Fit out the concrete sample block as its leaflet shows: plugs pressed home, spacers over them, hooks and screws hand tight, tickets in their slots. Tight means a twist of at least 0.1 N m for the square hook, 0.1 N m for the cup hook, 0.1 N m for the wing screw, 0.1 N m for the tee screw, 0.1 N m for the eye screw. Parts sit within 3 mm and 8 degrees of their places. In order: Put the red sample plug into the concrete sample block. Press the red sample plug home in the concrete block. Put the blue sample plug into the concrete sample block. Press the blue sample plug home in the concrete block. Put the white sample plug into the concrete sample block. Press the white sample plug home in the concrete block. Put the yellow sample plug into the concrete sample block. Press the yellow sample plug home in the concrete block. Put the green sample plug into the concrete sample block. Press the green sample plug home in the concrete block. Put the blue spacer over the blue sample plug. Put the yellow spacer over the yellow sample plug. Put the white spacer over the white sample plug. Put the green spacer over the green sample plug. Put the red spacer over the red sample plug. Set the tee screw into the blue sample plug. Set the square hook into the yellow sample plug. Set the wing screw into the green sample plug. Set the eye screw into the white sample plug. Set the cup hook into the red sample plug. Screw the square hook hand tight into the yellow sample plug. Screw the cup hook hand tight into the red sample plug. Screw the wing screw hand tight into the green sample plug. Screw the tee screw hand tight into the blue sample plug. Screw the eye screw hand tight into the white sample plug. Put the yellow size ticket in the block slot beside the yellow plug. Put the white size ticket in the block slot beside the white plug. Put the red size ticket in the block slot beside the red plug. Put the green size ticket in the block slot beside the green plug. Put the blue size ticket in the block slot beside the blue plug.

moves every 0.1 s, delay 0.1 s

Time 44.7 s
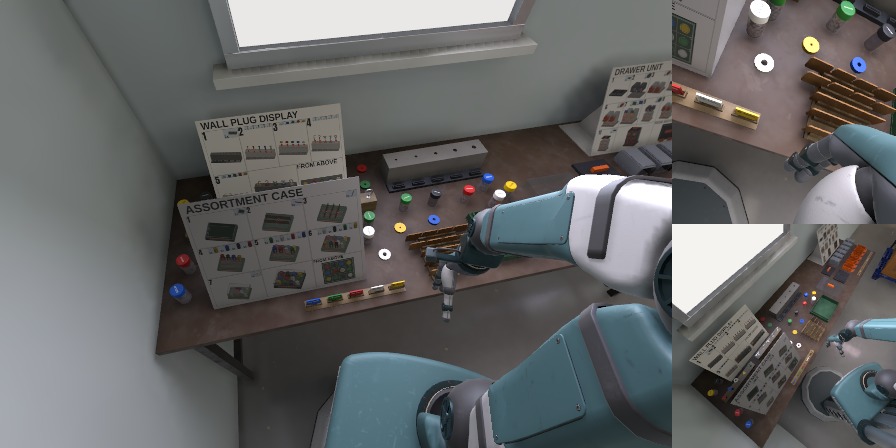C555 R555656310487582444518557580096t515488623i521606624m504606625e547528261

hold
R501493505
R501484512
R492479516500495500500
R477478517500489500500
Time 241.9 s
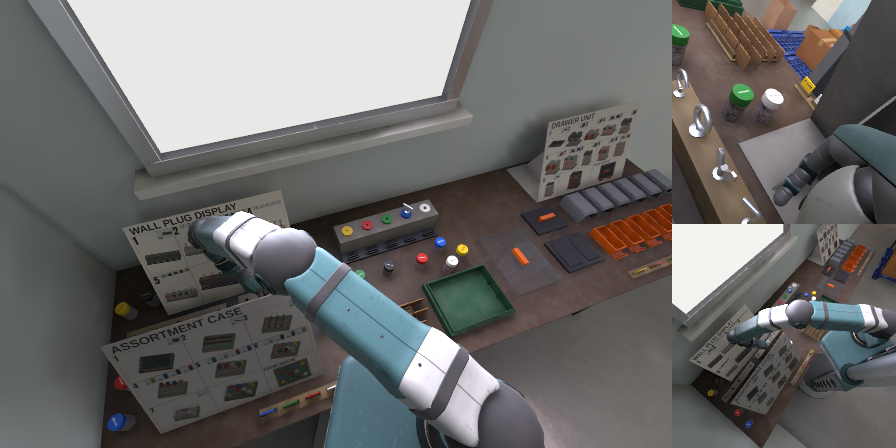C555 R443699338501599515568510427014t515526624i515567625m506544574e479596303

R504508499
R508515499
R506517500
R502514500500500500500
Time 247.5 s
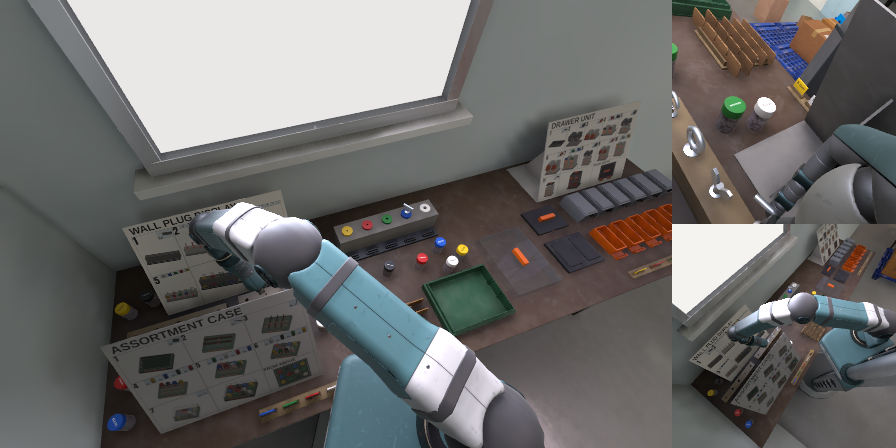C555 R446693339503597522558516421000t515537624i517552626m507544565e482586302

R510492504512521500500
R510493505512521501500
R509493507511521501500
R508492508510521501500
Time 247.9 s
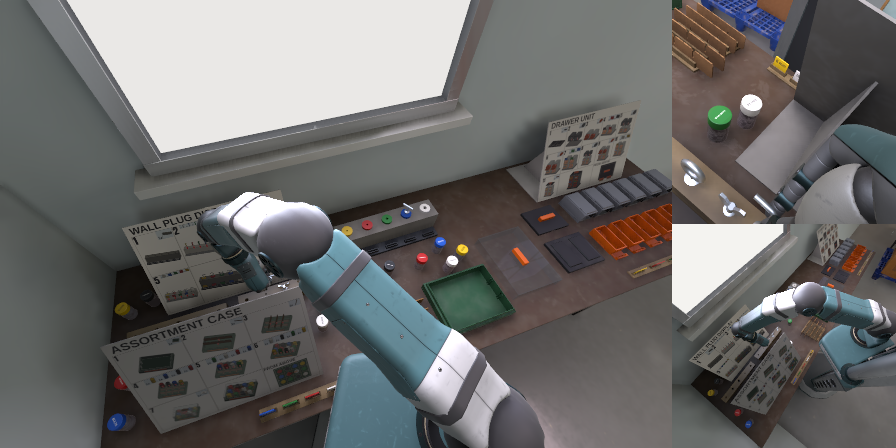C555 R451690341512592537531532411000t515537624i517552626m507544565e486577302

R507492509510521502500
R507493509510522502500
R507492510509522502500
R507492510509522503500
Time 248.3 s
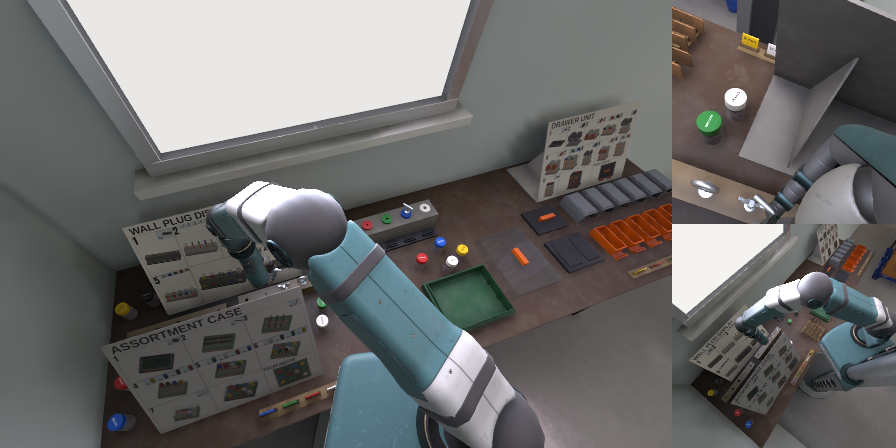C555 R454687345524586545501546411000t515537624i517552626m507544565e490572302

R506491511508522503500
R506492511507521503500
R504496507504513502500
R502499502
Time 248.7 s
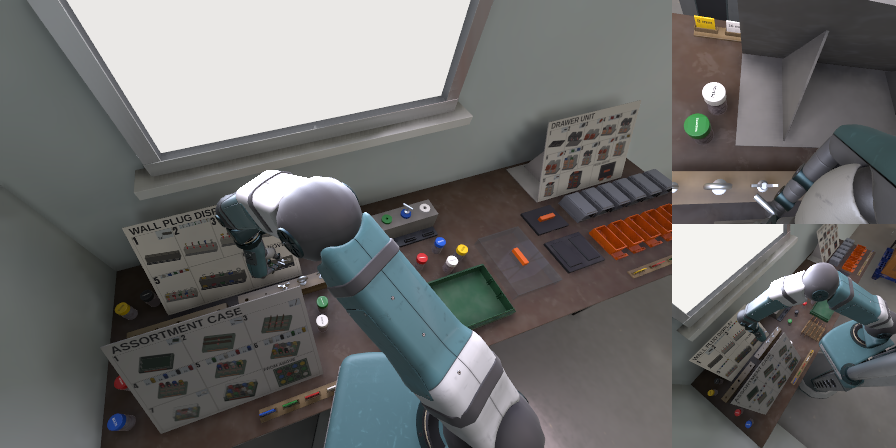C555 R457683350535582545472555422000t515537624i517552626m507544565e493568302

hold
hold
R502500503502506501500
R505500506505514502500
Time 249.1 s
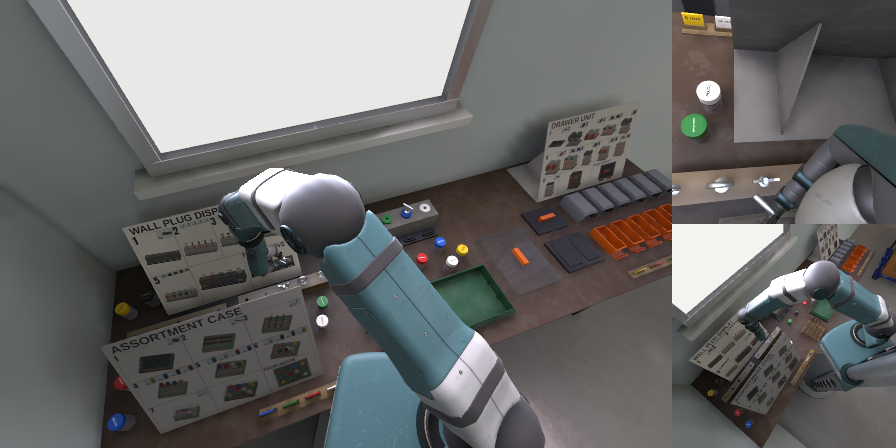C555 R458683350536582545470556423000t515537624i517552626m507544565e494568303

R508500509506519503500
R509500511506522504500
R509501512506523505500
R510500513506523505500
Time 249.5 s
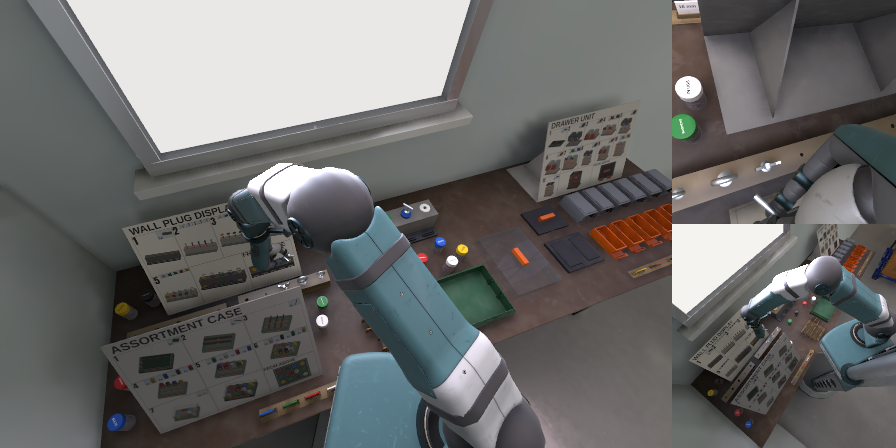C555 R461683354545580540446560441000t515537624i517552626m507544565e497566304

R511500513506523505500
R511500514505523505500
R511499514505523505500
R512498515505523506500
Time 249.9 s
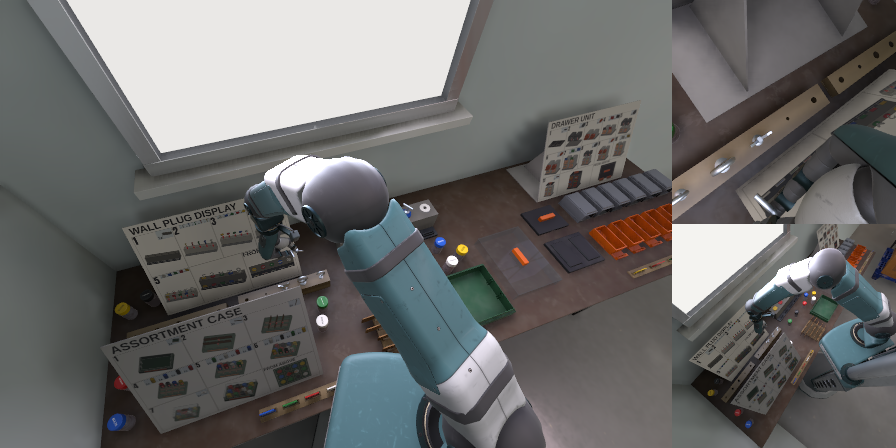C555 R466683360551581529426559468000t515537624i517552626m507544565e501564306

R512497515505523506500
R513497515504523507500
R513497515504523507500i501495498
R514497515504523507500t500504499i500497499m500500501
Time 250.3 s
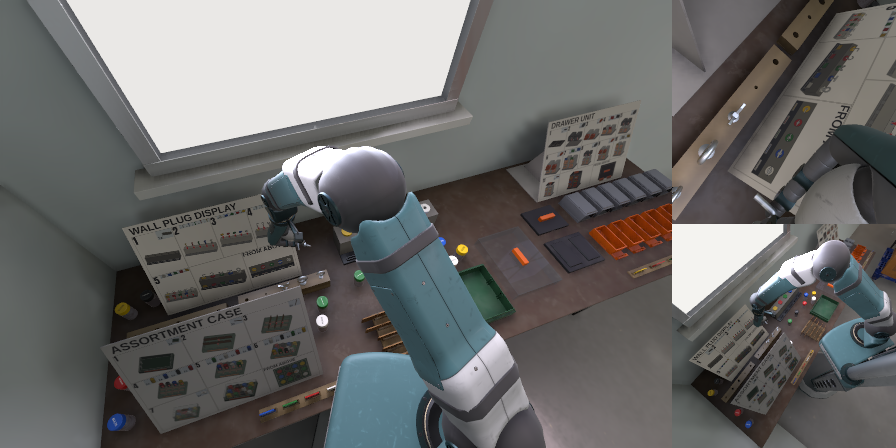C555 R472682366552584517415552501000t515537624i517552626m507544565e506562308

R515497515504523507500m500500502
R516497514504523508500t501504499
R517497514504523508500i501495499m500500502
R517496514503522508500
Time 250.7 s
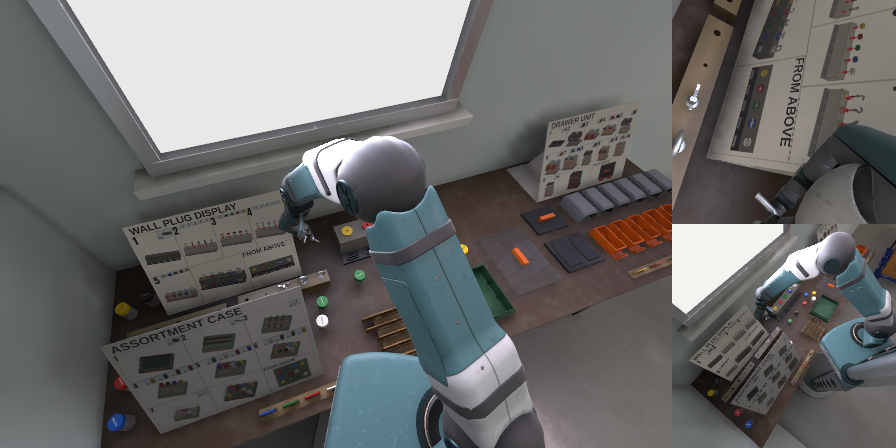C555 R478681372545589504416541535000t515537624i516553626m507544567e512559309

R518495514503522508500
R519496514503522509500
R520496514504522509500
R521496514504522510500
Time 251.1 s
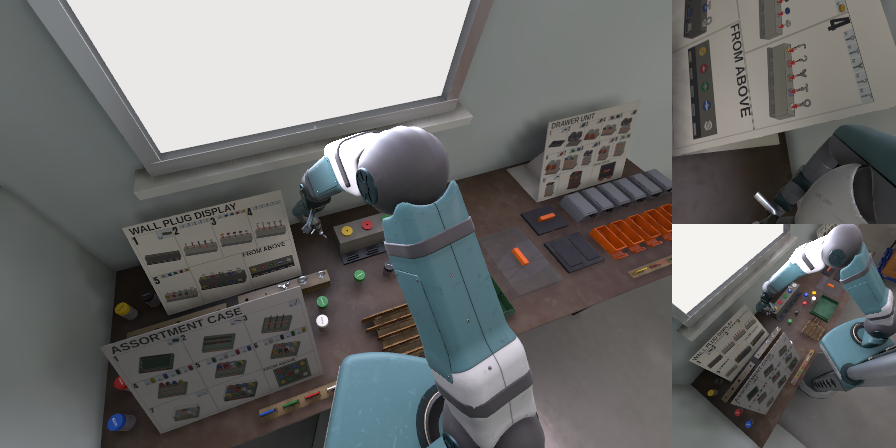C555 R485680377533594495428529563000t516537624i517553626m507544568e518557310

R522496512503522510500
R523497511503522510500
R524499511503522510500
R524500511504522511500
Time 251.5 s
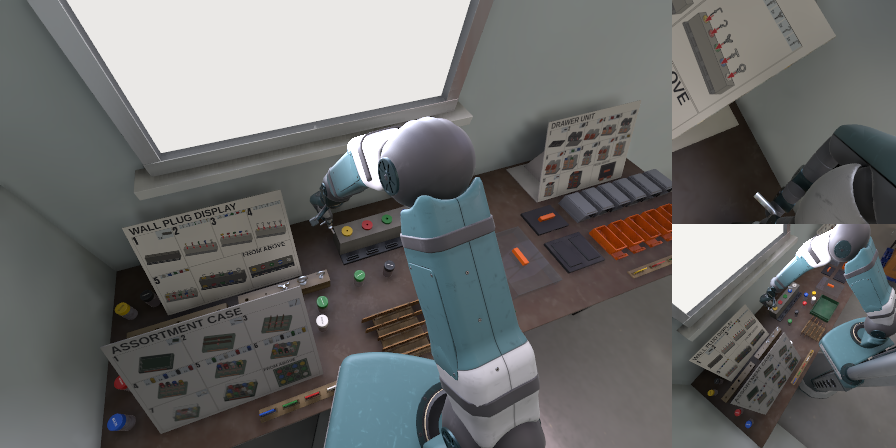C555 R494679382516598491451516585000t516537624i517553626m507544568e524555311

R524499510504521511500
R524498510504521511500
R524499509504521512500
R523502508504519511500
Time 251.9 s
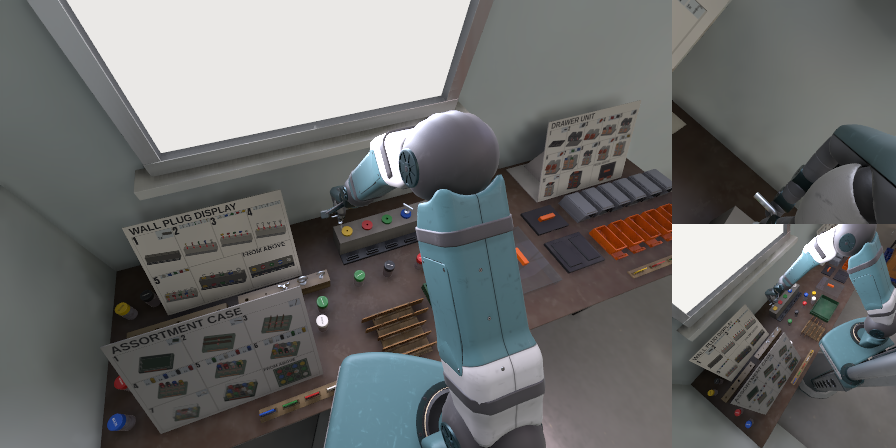C555 R503678387496600495479504598000t516537624i517553626m507544568e529554311

R515510505502512507500
R506516501501505503500
R502512500
R501504500
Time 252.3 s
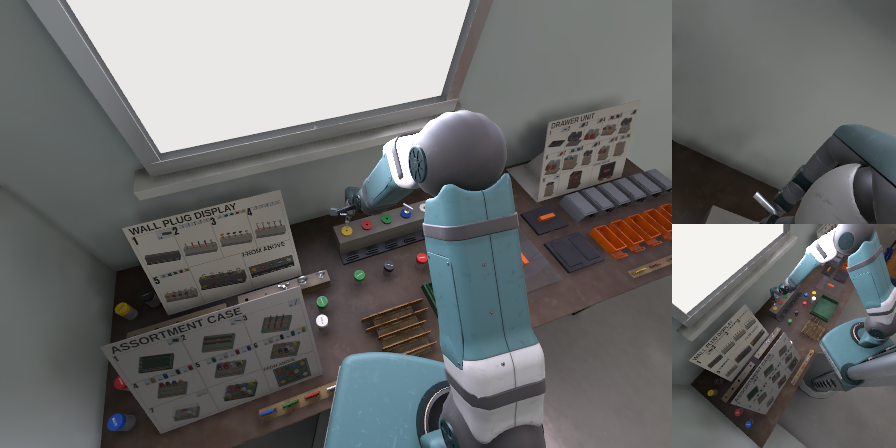C555 R507683388487599499494500600000t516537624i517553626m507544568e531557314

hold
hold
R501504500503500500500
R501509499505499501500
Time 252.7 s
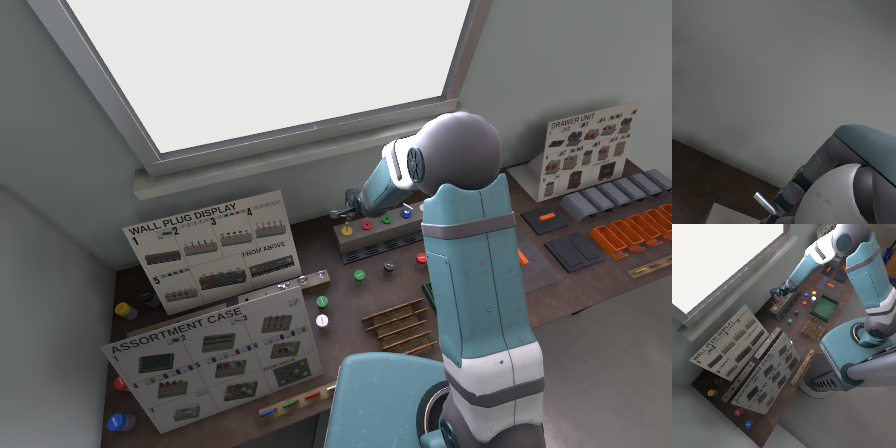C555 R507683388487599500494499600000t516537624i517553626m507544568e531557315

R501509498
R500507499501500500500
R500506500
R501505500
